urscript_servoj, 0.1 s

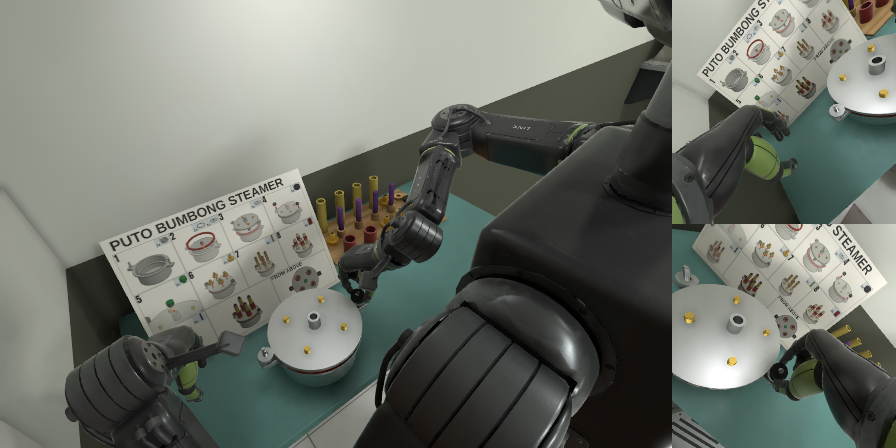R joints 83 10 -106 124 39 -93 110, 346 43 926, 1 0 -100, 99 16 0, 12, tips 12 28 125, 16 66 125, 6 44 70, -10 41 62, -21 41 56. L joints 6 27 31 126 52 -108 -19, 370 366 971, 0 0 -100, -93 36 0, 36, tips 15 -21 124, 24 -72 125, 7 -72 125, -10 -40 66, -21 -39 60. Torso joints 463. Base. Camera 11 356 1470, 61 -49 -62, -66 -75 -6
servoj([1.4448, 0.1744, -1.8416, 2.1664, 0.6825, -1.6180, 1.9132]) # right
rq_move(222) # right
set_thumb([0.012, 0.028, 0.125]) # right
set_index([0.016, 0.066, 0.125]) # right
set_middle([0.006, 0.044, 0.070]) # right
set_ring([-0.010, 0.041, 0.062]) # right
set_little([-0.021, 0.041, 0.056]) # right
servoj([0.1085, 0.4771, 0.5464, 2.1996, 0.9000, -1.8840, -0.3360]) # left
rq_move(160) # left
set_thumb([0.015, -0.021, 0.124]) # left
set_index([0.024, -0.072, 0.125]) # left
set_middle([0.007, -0.072, 0.125]) # left
set_ring([-0.010, -0.040, 0.066]) # left
set_little([-0.021, -0.039, 0.060]) # left
set_torso([0.463])
set_base([0.000, 0.000, 0.0000])

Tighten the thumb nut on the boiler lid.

servoj([1.4451, 0.1714, -1.8394, 2.1649, 0.6843, -1.6192, 1.9139]) # right
rq_move(236) # right
set_thumb([0.016, 0.026, 0.124]) # right
set_index([0.014, 0.069, 0.125]) # right
set_ring([-0.010, 0.041, 0.063]) # right
servoj([0.1078, 0.4772, 0.5478, 2.1984, 0.9007, -1.8833, -0.3375]) # left
set_ring([-0.010, -0.041, 0.066]) # left
